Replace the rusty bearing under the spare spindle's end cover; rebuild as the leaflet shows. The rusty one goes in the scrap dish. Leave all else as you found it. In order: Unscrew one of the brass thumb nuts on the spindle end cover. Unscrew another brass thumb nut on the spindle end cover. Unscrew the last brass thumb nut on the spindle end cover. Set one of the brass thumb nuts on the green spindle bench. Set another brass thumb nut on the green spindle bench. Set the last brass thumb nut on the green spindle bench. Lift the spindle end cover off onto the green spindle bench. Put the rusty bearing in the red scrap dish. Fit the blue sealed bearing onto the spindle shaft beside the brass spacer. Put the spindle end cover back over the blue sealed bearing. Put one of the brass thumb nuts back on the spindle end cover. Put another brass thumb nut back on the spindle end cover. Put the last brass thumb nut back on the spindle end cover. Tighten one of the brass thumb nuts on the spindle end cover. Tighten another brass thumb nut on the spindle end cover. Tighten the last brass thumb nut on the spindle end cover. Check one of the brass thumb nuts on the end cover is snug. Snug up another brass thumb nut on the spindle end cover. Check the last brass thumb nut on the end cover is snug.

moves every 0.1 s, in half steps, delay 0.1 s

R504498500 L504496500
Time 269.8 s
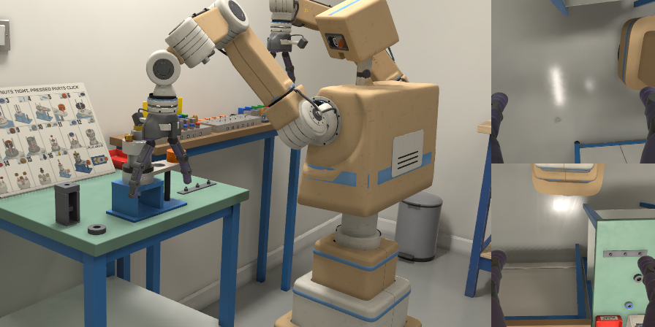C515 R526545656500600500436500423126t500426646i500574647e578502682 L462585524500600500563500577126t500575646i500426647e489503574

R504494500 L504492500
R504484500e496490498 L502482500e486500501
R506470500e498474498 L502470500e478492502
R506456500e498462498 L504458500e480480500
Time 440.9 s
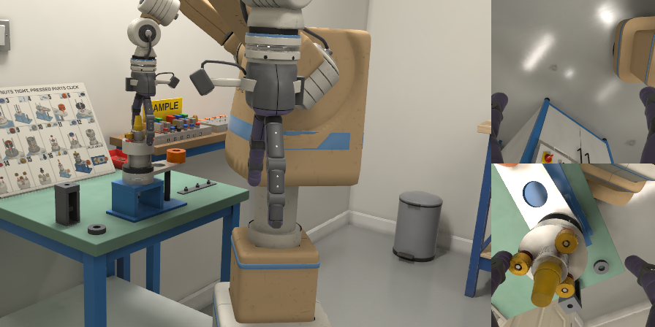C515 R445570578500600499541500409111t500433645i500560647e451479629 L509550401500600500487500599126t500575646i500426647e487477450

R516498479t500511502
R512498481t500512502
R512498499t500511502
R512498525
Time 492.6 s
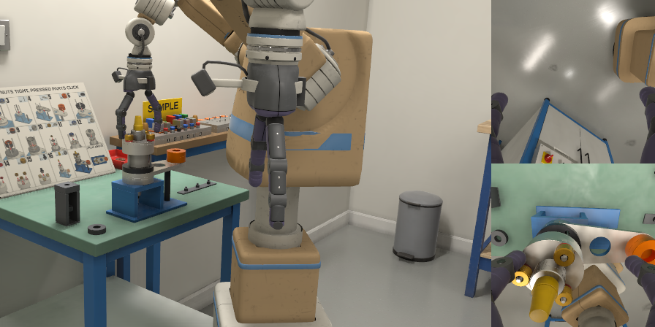C515 R438570588501600500559499581100t500444647i500560647e452480638 L509550401500600500487500599126t500575646i500426647e487477450

R559498491
R535498519
R502496526
R482498521
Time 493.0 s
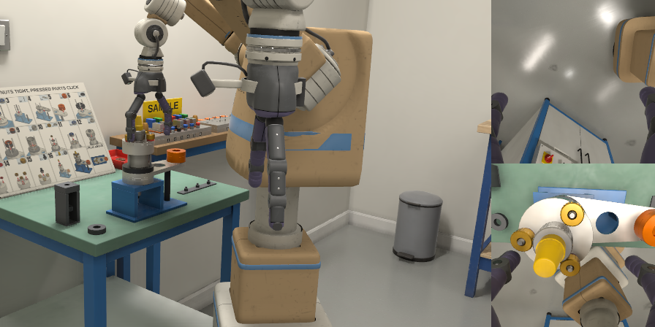C515 R446570584500600501559499581104t500439646i500560647e452479635 L509550401500600500487500599126t500575646i500426647e486477450

R479498516
R476498522
R479500530t500502501
R493500532t500506501
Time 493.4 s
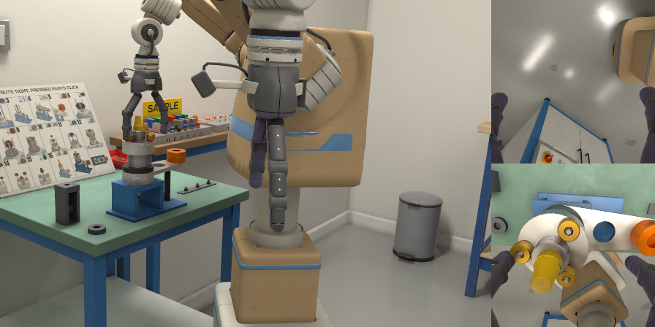C515 R443570587501600500557500582110t500434645i500560647e452480639 L509550401500600500487500599126t500575646i500426647e486477450

R508498529t500509502
R518498524t500511502
R509498517t500512502
R487498507t500511502
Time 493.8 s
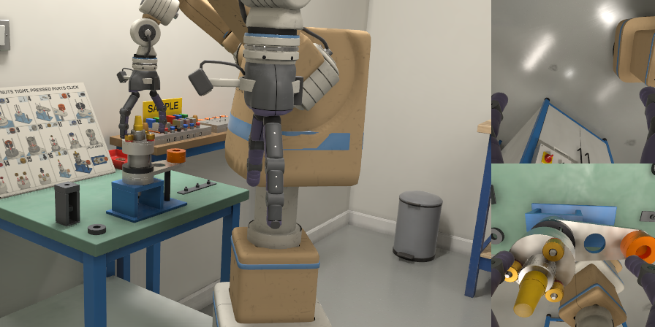C515 R442570593500600500560500580108t500436645i500560647e453480644 L508550401500600500487500599126t500575646i500426647e487477450

R473496484t500503500
R478498452t500497500
R493498443500508502500t500495499
R509498459500524502500
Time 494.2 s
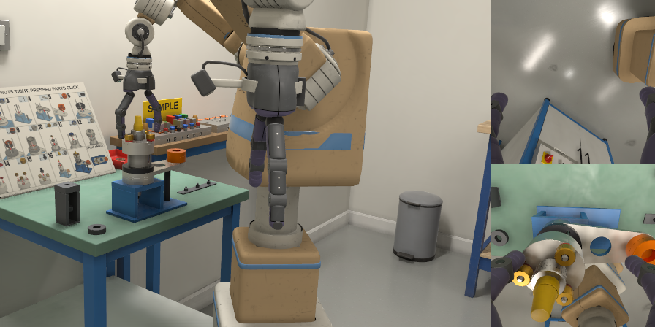C515 R438570588501600500559499581101t500443646i500560647e451481638 L509550401500600500487500599126t500575646i500426647e486477450

R513496483498526502500
R510498499498514500500
R504498502
hold
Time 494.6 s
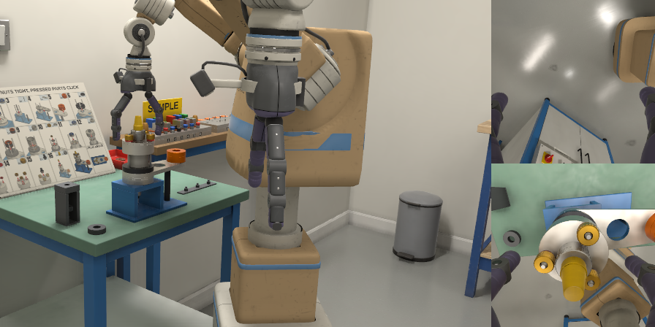C515 R439570583500600500569500572104t500439646i500560647e450481634 L509550401500600500487500599126t500575646i500426647e486477450

hold
R499498510t500514500i500488500
R494498520
R492498525i500488500e505496514
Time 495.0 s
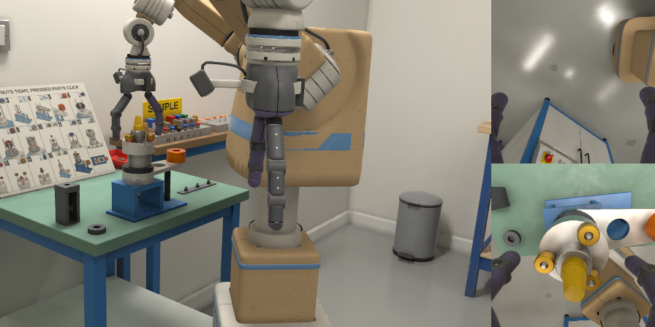C515 R439570583500600500569500572100t500441646i500559647e450481634 L509550401500600500487500599126t500575646i500426647e486477450

R492498525i500488500
R494498524t500502500i500488500
R494498520t500503500i500488500
R497498516t500506500i500488500
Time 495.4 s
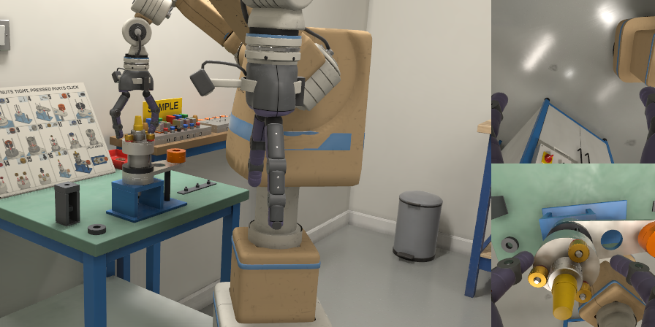C515 R437570587500600500569500572073t500453646i500543647e451481638 L509550401500600500487500599126t500575646i500426647e486477450

R499498510t500508500i500488500
R500498506t500510500i500488500
Rt500512500i500495500
Rt500512500i500495500
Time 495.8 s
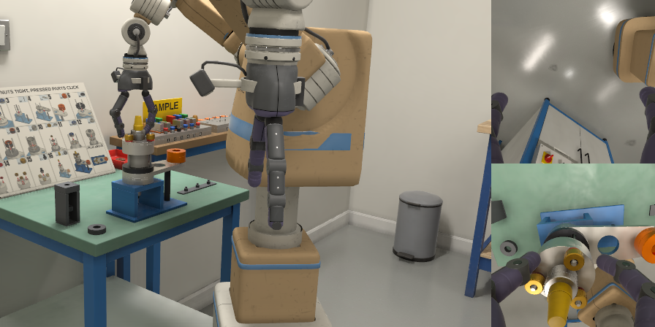C515 R436570589500600500569500572048t500463646i500528647e451481640 L509550401500600500487500599126t500575646i500426647e486477450

Rt500508500i500499500
Rt500509498i500482495
Rt500504500i500498500
Rt500513497i500481494
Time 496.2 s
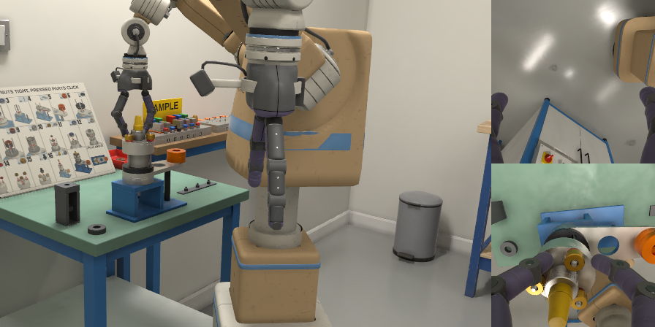C515 R436570589500600500569500572028t500475645i500519645e451481640 L509550401500600500487500599126t500575646i500426647e486477450

Rt500500501i500507502
R504498504
Ri500509502
Ri500505501
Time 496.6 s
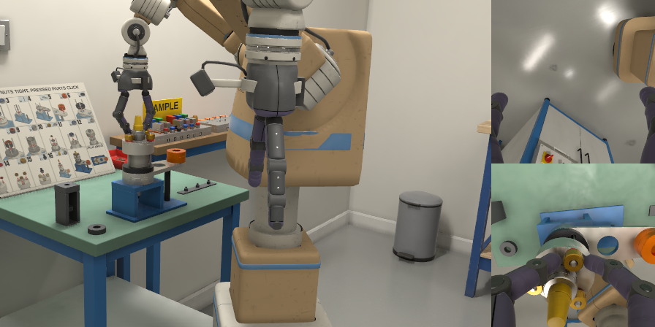C515 R436570589500600500569500572028t500477645i500522646e451481640 L509550401500600500487500599126t500575646i500426647e486477450

Ri500501500
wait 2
Rt500504500i500495500
hold
Rt500504500i500495500
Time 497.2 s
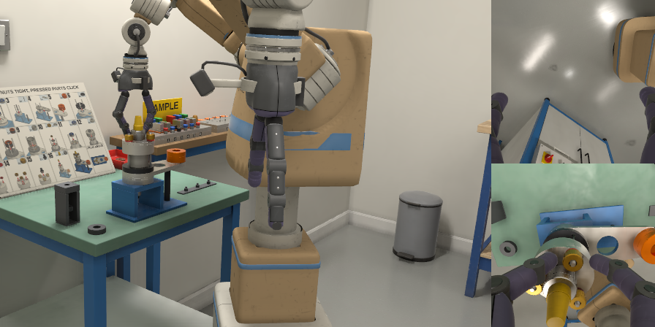C515 R436570590500600500569500572026t500479646i500522647e451481640 L509550401500600500487500599126t500575646i500426647e486477450

Rt500504500i500495500
Rt500504500i500495500
Rt500504500i500495500
Rt500504500i500495500
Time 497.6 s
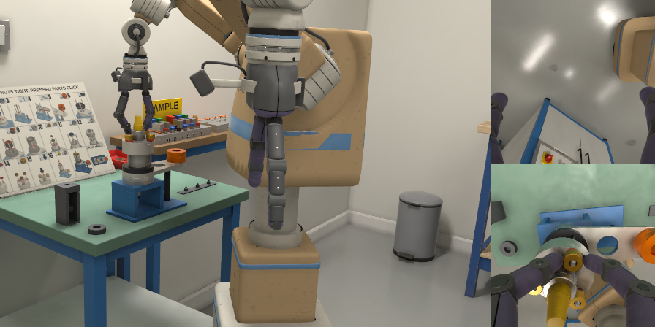C515 R436570589500600500569500572018t500482646i500517647e451481640 L509550401500600500487500599126t500575646i500426647e486477450

Rt500504499i500493498
Rt500514494i500479490
Rt500523488i500467481
Rt500525487i500464478
Rt500526486i500464478
Rt500525487
Ri500464479
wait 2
R502498502500518500500
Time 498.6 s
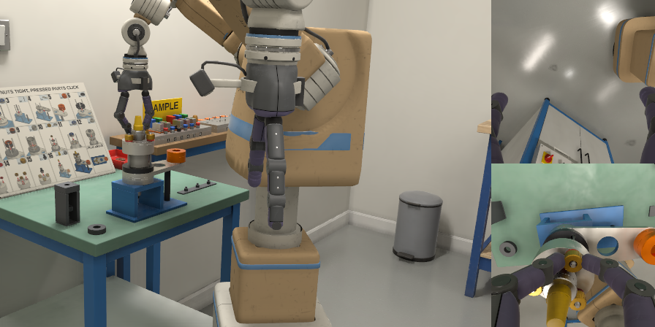C515 R436570590500600500569500572013t500485645i500515646e451481640 L509550401500600500487500599126t500575646i500426647e487477450

R502498502500536500500
R504496502500554500500t500522489i500467482
R502496502500566500500t500519492i500472486
R502498502500570500500t500516493i500476489
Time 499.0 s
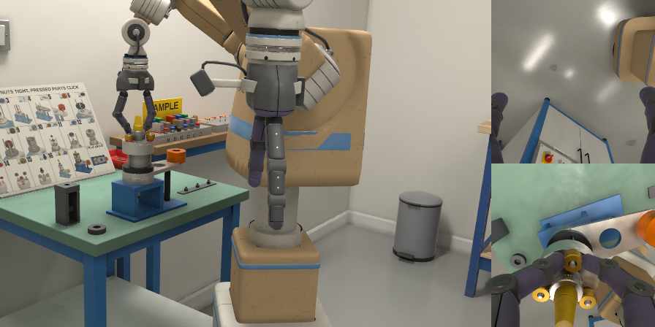C515 R436570590501600500587499549012t500485645i500514646e451482640 L509550401500600500487500599126t500575646i500426647e487477450

R502498502500564500500t500518492i500474487
R502498502500552500500t500519491i500472485
R502498502500538500500t500521489i500469482e500498498
R502498502500520502500t500524488i500465480
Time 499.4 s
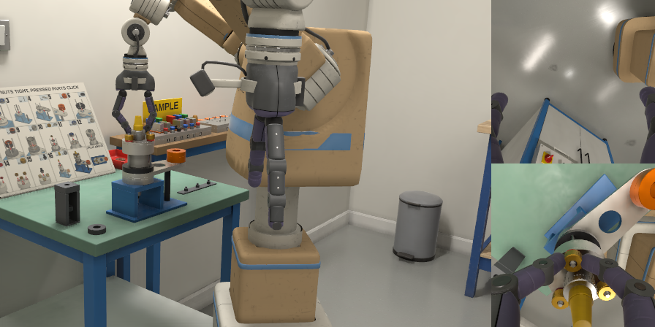C515 R436570590501600500600499509012t500485645i500514646e449484640 L509550401500600500487500599126t500575646i500426647e486477450

Rt500524487i500465479
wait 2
Rt500513495i500481492
R502496502t500499500i500499500
Rt500498500i500502500
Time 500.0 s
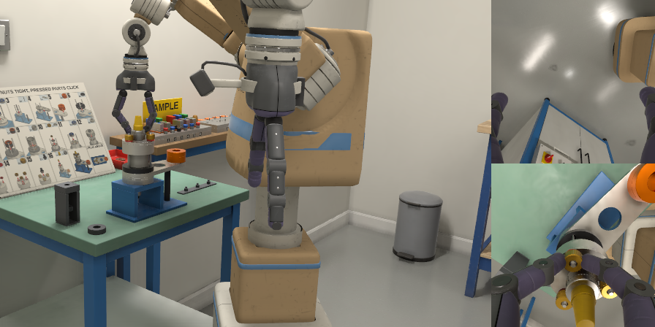C515 R436570590500600500600500504012t500485645i500514646e450483640 L509550401500600500487500599126t500575646i500426647e486477450

Rt500496500i500504500
Rt500493500i500508500
Rt500492500i500508500
Rt500495500i500506500
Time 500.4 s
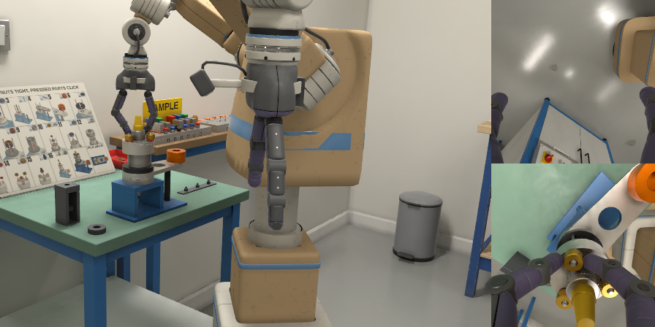C515 R436570590500600500600500504024t500479645i500520646e450483640 L509550401500600500487500599126t500575646i500426647e486477450

hold
R502480502500502500500
R502448502500506500500
R502420498500512500500e539448495
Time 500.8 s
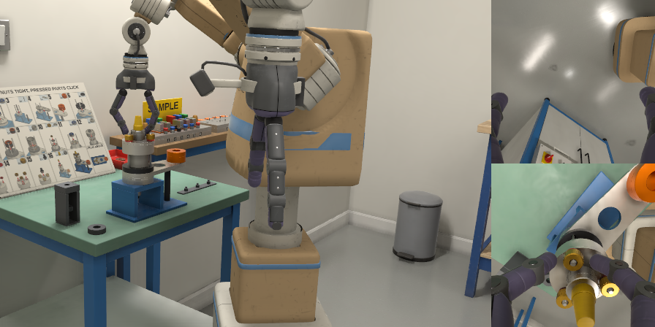C515 R436569590500600500600500503032t500476645i500524646e450482640 L509550401500600500487500599126t500575646i500426647e486477450

R503404488500518500500e550438482
R500430470500522498500e537452461
R496488446500522498500e505486440
R495542441500522500500e475518438
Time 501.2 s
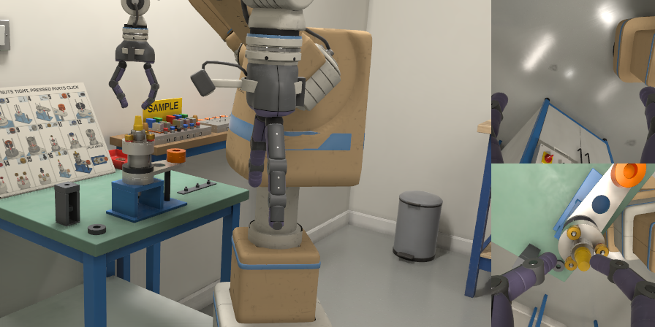C515 R436552586500600500600500491032t500476645i500524646e459471637 L509550401500600500487500599126t500575646i500426647e487477450

R497576460500520500500e461540457
R500578480498514500500e460548477
R502562496498508502500e467544491
R504538500498504502500
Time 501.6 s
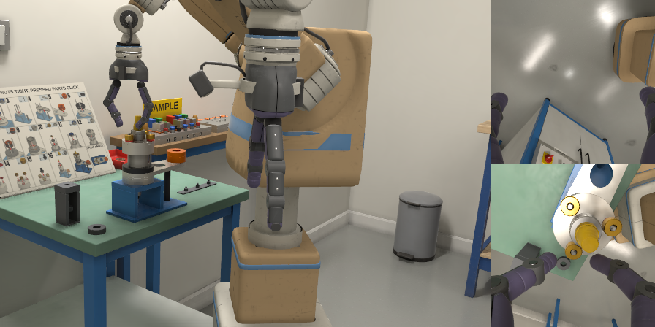C515 R435565577501600501597499477032t500476645i500524646e453477627 L508550401500600500487500599126t500575646i500426647e486477450

R504514502
hold
hold
hold
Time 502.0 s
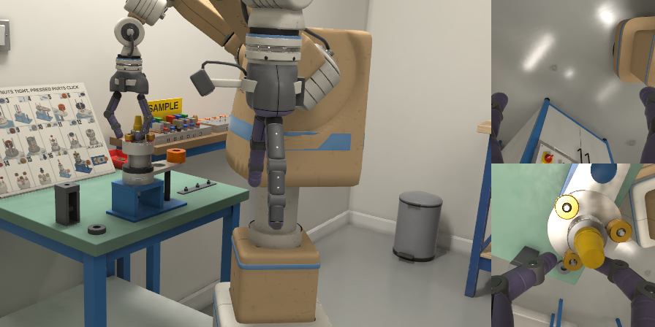C515 R435570577500600500597499476032t500476645i500524646e450481627 L509550401500600500487500599126t500575646i500426647e486477450

Rt500503500i500496500
hold
Rt500503500i500496500
Rt500503500i500496500
Rt500503500i500496500
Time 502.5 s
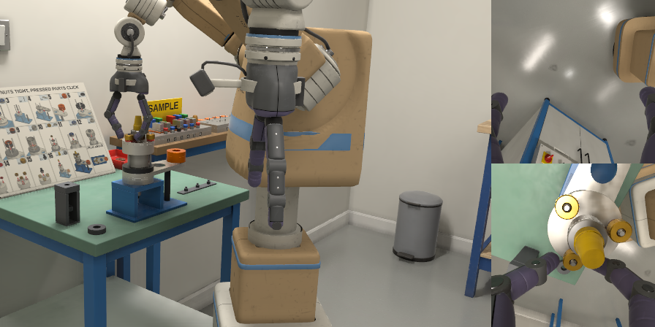C515 R435570577500600500597499476025t500479645i500521646e450481627 L509550401500600500487500599126t500575646i500426647e486477450

Rt500503500i500496500
Rt500503501i500496500
Rt500503501i500496500
Rt500504500i500496500
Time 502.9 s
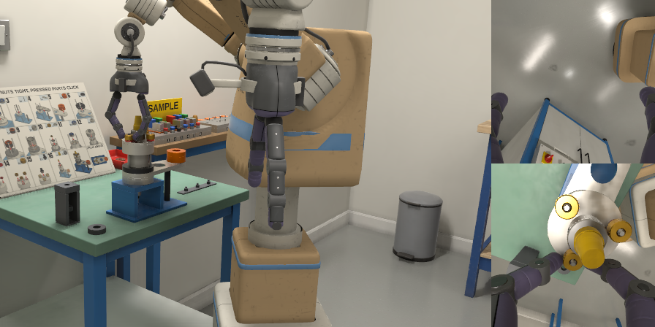C515 R435570577500600500597499476018t500482646i500517646e450481627 L509550401500600500487500599126t500575646i500426647e486477450

Rt500504498i500494498
Rt500514494i500480491
Rt500522489i500467482
Rt500525487i500464478
R502498502t500525487i500464478
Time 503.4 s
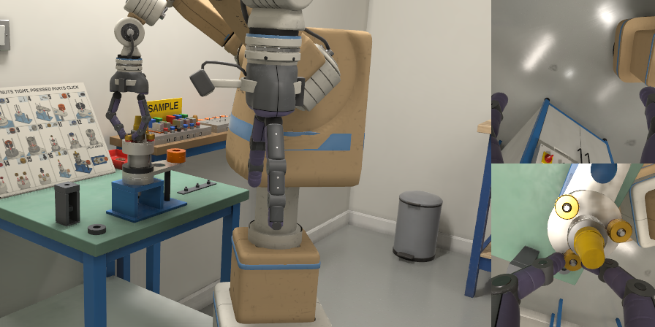C515 R435570577501600500597499476012t500485645i500514646e450481627 L509550401500600500487500599126t500575646i500426647e486477450

hold
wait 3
R502498502500516500500
R502498502500536500500
R502498502500554500500
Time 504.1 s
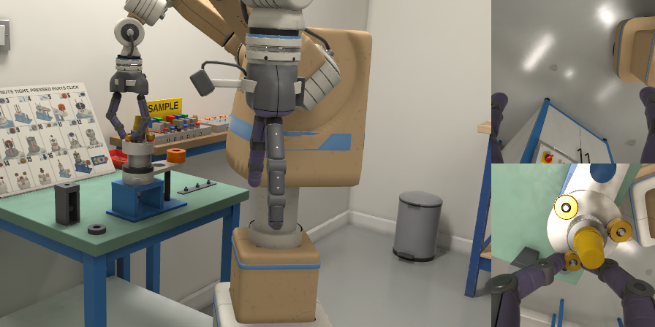C515 R435570577501600500595499468012t500485645i500514646e449482627 L509550401500600500487500599126t500575646i500426647e486477450

R502498502500566500500
R502498502500568500500
R502498502500564500500
R502498502500552500500
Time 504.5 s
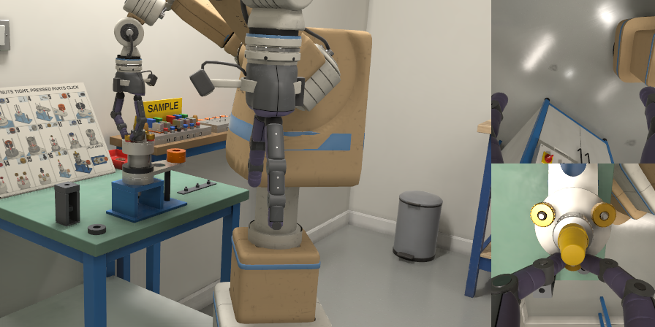C515 R435570577501600500571499429012t500485645i500514646e448484627 L509550401500600500487500599126t500575646i500426647e486477450

R502498502500536500500
R502498502500520500500
hold
hold
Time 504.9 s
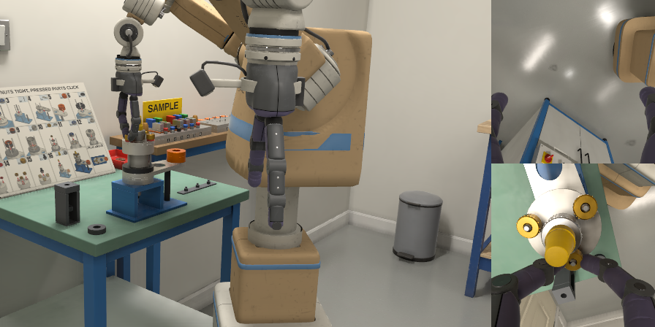C515 R435570577501600500554499416012t500485645i500514646e447485627 L509550401500600500487500599126t500575646i500426647e486477450

Rt500519491i500472486
R504496502t500507497i500490496
Rt500499500i500501500
Rt500497500i500503500
Rt500495500i500505500
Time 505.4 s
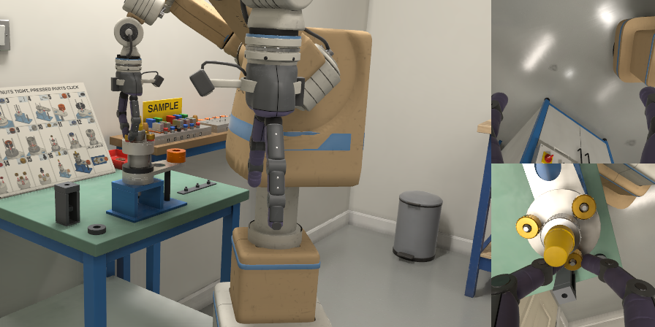C515 R435570577501600500553500415015t500483646i500515646e447485627 L509550401500600500487500599126t500575646i500426647e486477450

Rt500492500i500508500
Rt500493500
Rt500496500
R502492502e506490498
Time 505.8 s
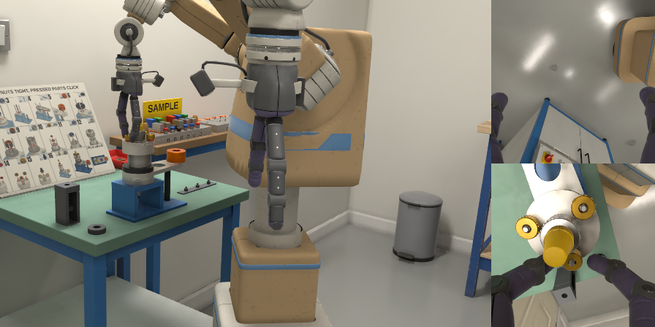C515 R435570577501600500553500415031t500475646i500523646e447485627 L509550401500600500487500599126t500575646i500426647e486477450

R502464504498504502500e522466498
R504432504500508502500e536450501
R511408507500514500500e544442504
R521408512500520500500e552442508
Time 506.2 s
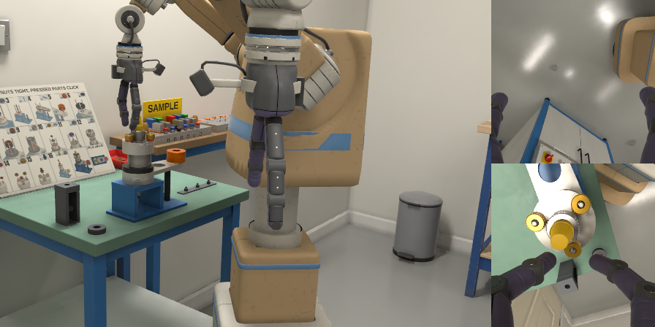C515 R436558577500600499548500412032t500475646i500524646e454475628 L509550401500600500487500599126t500575646i500426647e486477450

R542454521500524500500e532466523
R560516529500524498500e501502532
R552562524500520498500e474528524
R531582517500516498500e463540505
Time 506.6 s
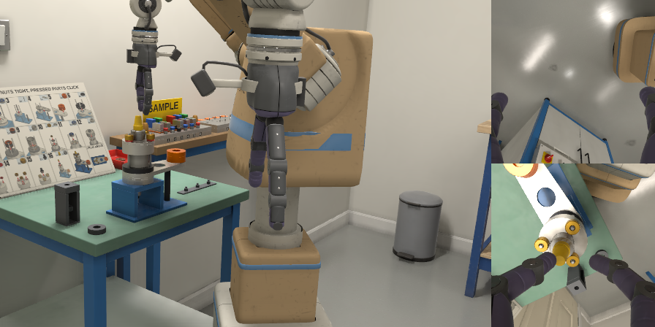C515 R446558581499600499533500406032t500475646i500524646e456473634 L509550401500600500487500599126t500575646i500426647e486477450

R515570507500512498500
R508550503
R506524502
R504508504
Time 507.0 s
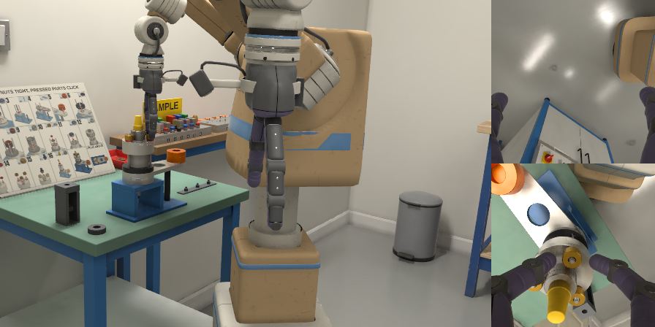C515 R447570582500600500528500404032t500475646i500524646e452479633 L508550401500600500487500599126t500575646i500426647e486477450

hold
hold
Rt500504501i500496501
hold
Rt500504500i500496500
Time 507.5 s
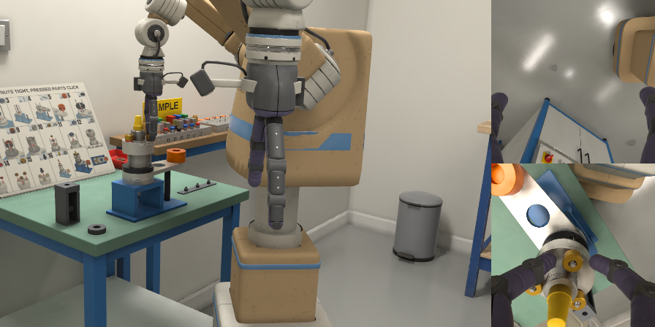C515 R448570582500600500528500404031t500476646i500523646e451480633 L509550401500600500487500599126t500575646i500426647e486477450

Rt500506500i500494500
Rt500506500i500494500
hold
Rt500500499i500494500
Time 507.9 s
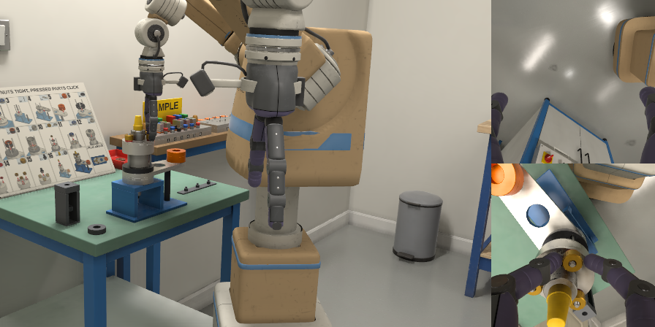C515 R448570582500600500528500404017t500483647i500517647e451480633 L509550401500600500487500599126t500575646i500426647e486477450

Rt500506498i500491497
Rt500516493i500477489
Rt500526488i500466480
Rt500527485i500464477
Rt500527486i500464478
hold
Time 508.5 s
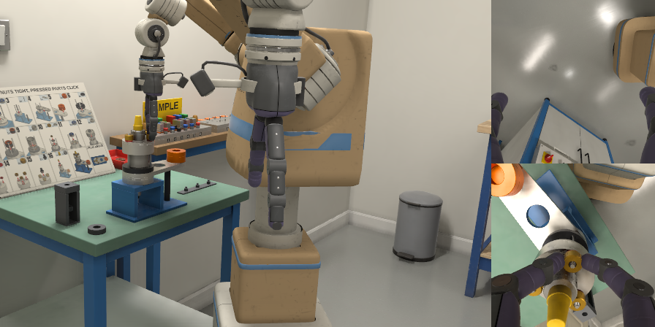C515 R448570582501600500528500404012t500485645i500514646e451480633 L509550401500600500487500599126t500575646i500426647e486477450

hold
Ri500463478
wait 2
R500496502500518502500
R500498502500538502500
R500498502500554500500
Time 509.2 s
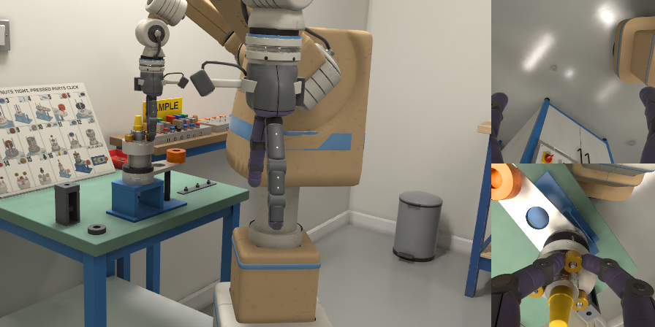C515 R448570582500600500519500402012t500485645i500514646e451480633 L509550401500600500487500599126t500575646i500426647e486477450

R502496502498564500500
R504498502500568500500t500520491i500470484
R504498502500564500500t500514494i500479490e498502496
R502498502500550500500t500511496i500482492
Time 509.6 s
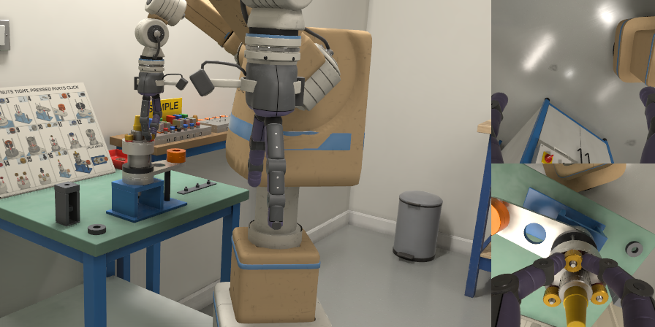C515 R448570582500600500468500405012t500485645i500514646e450481634 L509550401500600500487500599126t500575646i500426647e486477450

R502498502500536500500t500513495i500480491
R502498502500520500500t500516493i500477488
Rt500519491i500473486
Rt500522490i500470484
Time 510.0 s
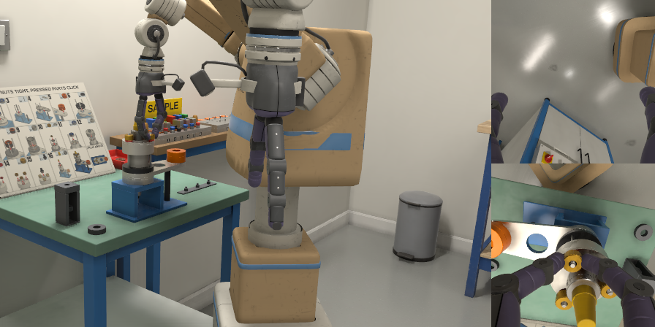C515 R448570582500600500453500412012t500485646i500514646e450482634 L509550401500600500487500599126t500575646i500426647e486477450

Rt500524488i500467481
Rt500519491i500473486
Rt500506497i500490496
R502496502t500499500i500501500
Rt500496500i500503500
Rt500495500i500505500
Rt500483500i500518500
Rt500479500i500523500
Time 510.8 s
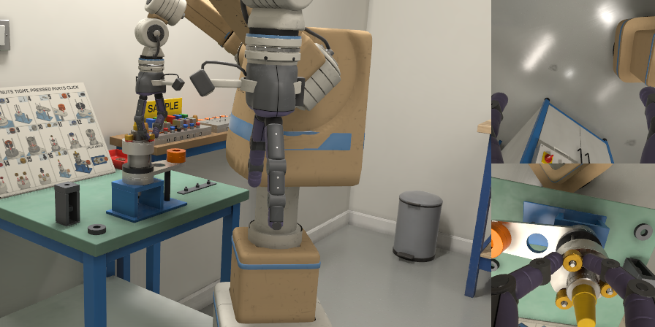C515 R448570582500600500453500412021t500480646i500518646e450481634 L509550401500600500487500599126t500575646i500426647e486477450

Rt500484500i500518500
hold
hold
R504494502
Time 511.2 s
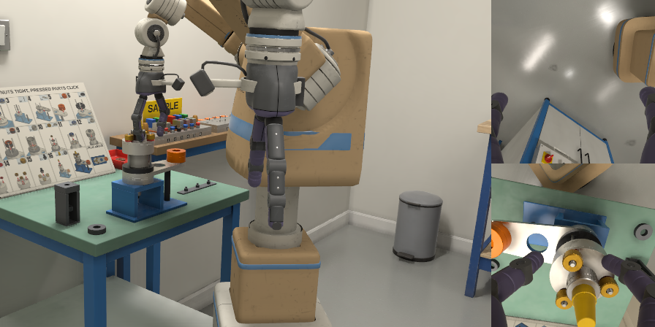C515 R448570582500600500453500412058t500462646i500537647e450481634 L509550401500600500487500599126t500575646i500426647e486477450

R504472504
R502446506
R500428520
R499422536e547454536
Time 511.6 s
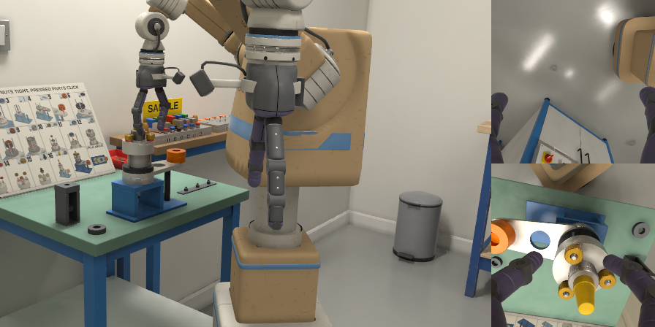C515 R448565582500600500453499412059t500462646i500538647e452479635 L509550401500600500487500599126t500575646i500426647e486477450

R498422548e559450543
R498428550e553460540
R496438546e539472533
R499456536e531480519
